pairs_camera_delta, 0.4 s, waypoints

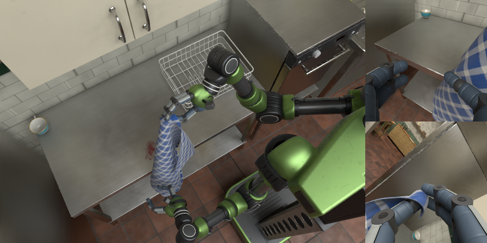R -43 -16 913, -85 51 -13, -34 -72 -60, 0, tips 0 -6 145, 12 2 147, -12 3 147. L -116 312 1264, -76 -26 60, 54 -76 35, 52, tips 0 35 145, 12 -34 146, -12 -34 147. Camera 2360, -3 -41 -91

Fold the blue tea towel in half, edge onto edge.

R: position x=-3 y=-47 z=-3 rotation rx=-1.9 ry=-6.0 rz=-7.9 thumb thumb_x=+0 thumb_y=+20 thumb_z=-11 index index_x=+0 index_y=-17 index_z=-10 middle middle_x=+0 middle_y=-19 middle_z=-10 | L: position x=+0 y=-3 z=-1 rotation rx=+0.3 ry=-0.1 rz=+0.6 grip=+1 thumb thumb_x=+0 thumb_y=+0 thumb_z=+0 index index_x=+0 index_y=+0 index_z=+0 middle middle_x=+0 middle_y=+0 middle_z=-1
